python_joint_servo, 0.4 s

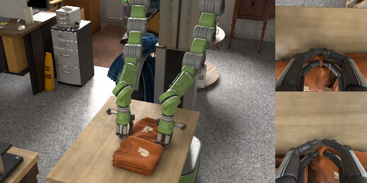R joints -11 33 12 41 150 103 -21, 611 -89 14, 0 3 -100, -100 1 0, 9, tips 18 -14 145, 18 11 145, -18 11 143, -18 -13 145. L joints -8 30 15 41 35 -103 -140, 608 111 12, 0 -5 -100, 100 0 0, 0, tips 18 8 142, 18 -3 140, -18 -8 142, -18 10 142. Torso joints 753. Base. Camera 1821 387 1024, -82 -28 -50, -33 94 1
right.servo_j([-0.188, 0.571, 0.210, 0.720, 2.613, 1.798, -0.370])
right.gripper.move(0.009)
right.move_thumb(0.018, -0.014, 0.145)
right.move_index(0.018, 0.011, 0.145)
right.move_middle(-0.018, 0.011, 0.143)
right.move_ring(-0.018, -0.013, 0.145)
left.servo_j([-0.140, 0.520, 0.266, 0.721, 0.615, -1.806, -2.439])
left.gripper.move(0.000)
left.move_thumb(0.018, 0.008, 0.142)
left.move_index(0.018, -0.003, 0.140)
left.move_middle(-0.018, -0.008, 0.142)
left.move_ring(-0.018, 0.010, 0.142)
torso.move(0.753)
base.move(0.000, 0.000, 0.000)

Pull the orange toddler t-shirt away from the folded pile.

right.servo_j([-0.190, 0.545, 0.220, 0.738, 2.607, 1.806, -0.372])
right.gripper.move(0.000)
right.move_thumb(0.018, -0.002, 0.140)
right.move_index(0.018, -0.004, 0.137)
right.move_middle(-0.018, -0.002, 0.137)
right.move_ring(-0.018, 0.003, 0.137)
left.servo_j([-0.140, 0.488, 0.286, 0.745, 0.621, -1.826, -2.430])
left.gripper.move(0.003)
left.move_thumb(0.018, 0.010, 0.147)
left.move_index(0.018, -0.008, 0.146)
left.move_middle(-0.018, -0.017, 0.147)
left.move_ring(-0.018, 0.018, 0.146)
